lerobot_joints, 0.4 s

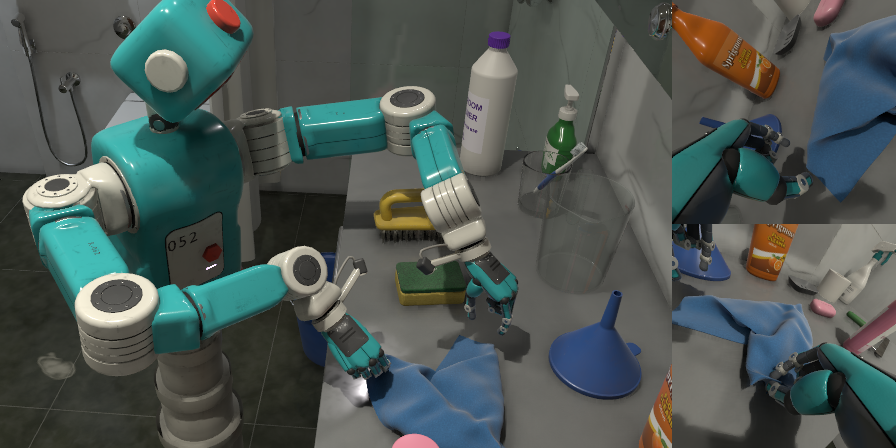R joints 94 15 -94 101 -134 70 -69, 388 78 30, 5 42 -91, 99 -12 0, 0, tips 10 26 81, 14 35 82, 4 30 42, -6 28 37, -14 28 34. L joints 113 57 -108 96 69 -61 58, 439 220 57, 1 -3 -100, -98 -19 0, 20, tips 10 -10 82, 10 -52 83, 4 -29 48, -7 -27 44, -14 -26 39. Torso joints 324. Camera 789 -336 654, -62 53 -58, 65 76 1
{"right_j1.pos": 94.4, "right_j2.pos": 14.7, "right_j3.pos": -94.2, "right_j4.pos": 101.4, "right_j5.pos": -133.9, "right_j6.pos": 69.5, "right_j7.pos": -68.6, "right_grip.pos": 0, "right_thumb_x.pos": 10.4, "right_thumb_y.pos": 25.9, "right_thumb_z.pos": 81.1, "right_index_x.pos": 14.2, "right_index_y.pos": 35.2, "right_index_z.pos": 81.7, "right_middle_x.pos": 4.3, "right_middle_y.pos": 29.9, "right_middle_z.pos": 41.6, "right_ring_x.pos": -6.3, "right_ring_y.pos": 28.5, "right_ring_z.pos": 37.2, "right_little_x.pos": -14.4, "right_little_y.pos": 27.9, "right_little_z.pos": 33.5, "left_j1.pos": 112.9, "left_j2.pos": 56.7, "left_j3.pos": -108.1, "left_j4.pos": 95.9, "left_j5.pos": 69.2, "left_j6.pos": -61.0, "left_j7.pos": 57.6, "left_grip.pos": 32, "left_thumb_x.pos": 9.9, "left_thumb_y.pos": -10.0, "left_thumb_z.pos": 82.1, "left_index_x.pos": 10.2, "left_index_y.pos": -51.8, "left_index_z.pos": 83.1, "left_middle_x.pos": 4.5, "left_middle_y.pos": -28.6, "left_middle_z.pos": 48.5, "left_ring_x.pos": -6.5, "left_ring_y.pos": -26.6, "left_ring_z.pos": 43.6, "left_little_x.pos": -14.4, "left_little_y.pos": -26.1, "left_little_z.pos": 38.8, "t1.pos": 324.2}

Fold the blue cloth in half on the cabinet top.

{"right_j1.pos": 94.7, "right_j2.pos": 16.9, "right_j3.pos": -94.4, "right_j4.pos": 103.6, "right_j5.pos": -133.4, "right_j6.pos": 68.8, "right_j7.pos": -70.1, "right_grip.pos": 0, "right_thumb_x.pos": 11.8, "right_thumb_y.pos": 36.2, "right_thumb_z.pos": 76.7, "right_index_x.pos": 13.1, "right_index_y.pos": 25.5, "right_index_z.pos": 77.0, "right_middle_x.pos": 4.3, "right_middle_y.pos": 30.0, "right_middle_z.pos": 41.6, "right_ring_x.pos": -6.3, "right_ring_y.pos": 28.6, "right_ring_z.pos": 37.2, "right_little_x.pos": -14.1, "right_little_y.pos": 27.2, "right_little_z.pos": 34.3, "left_j1.pos": 111.1, "left_j2.pos": 56.8, "left_j3.pos": -108.2, "left_j4.pos": 97.7, "left_j5.pos": 67.4, "left_j6.pos": -59.2, "left_j7.pos": 60.1, "left_grip.pos": 33, "left_thumb_x.pos": 10.2, "left_thumb_y.pos": -10.0, "left_thumb_z.pos": 82.6, "left_index_x.pos": 10.2, "left_index_y.pos": -51.7, "left_index_z.pos": 83.1, "left_middle_x.pos": 4.5, "left_middle_y.pos": -28.7, "left_middle_z.pos": 48.5, "left_ring_x.pos": -6.6, "left_ring_y.pos": -26.3, "left_ring_z.pos": 43.0, "left_little_x.pos": -14.2, "left_little_y.pos": -26.1, "left_little_z.pos": 38.6, "t1.pos": 324.3}
